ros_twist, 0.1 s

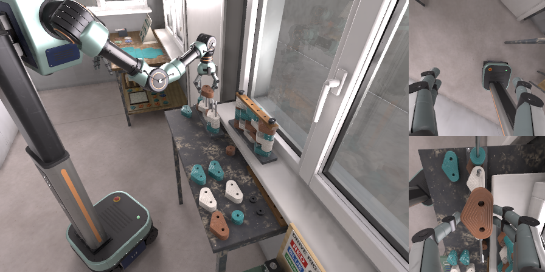R 584 -352 198, 0 -1 -100, 84 -55 1, 52, tips 0 -36 145, 12 33 146, -12 33 147. L 424 327 176, 0 0 -100, 0 -100 0, 126, tips 0 75 145, 12 -74 147, -12 -74 147. Base. Camera -295 -1039 782, 61 49 -62, 62 -78 0

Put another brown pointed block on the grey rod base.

right_twist: {linear: {x: 0.003, y: -0.004, z: -0.020}, angular: {x: 0.00, y: 0.00, z: 0.00}}
right_gripper: {position: 0.037}
right_thumb: {thumb_x: 0.000, thumb_y: 0.000, thumb_z: 0.000}
right_index: {index_x: 0.000, index_y: 0.000, index_z: 0.000}
right_middle: {middle_x: 0.000, middle_y: 0.000, middle_z: 0.000}
left_twist: {linear: {x: 0.000, y: 0.000, z: 0.000}, angular: {x: 0.00, y: 0.00, z: 0.00}}
left_gripper: {position: 0.126}
left_thumb: {thumb_x: 0.000, thumb_y: 0.000, thumb_z: 0.000}
left_index: {index_x: 0.000, index_y: 0.000, index_z: 0.000}
left_middle: {middle_x: 0.000, middle_y: 0.000, middle_z: 0.000}
cmd_vel: {linear: {x: 0.000, y: 0.000}, angular: {z: 0.00}}
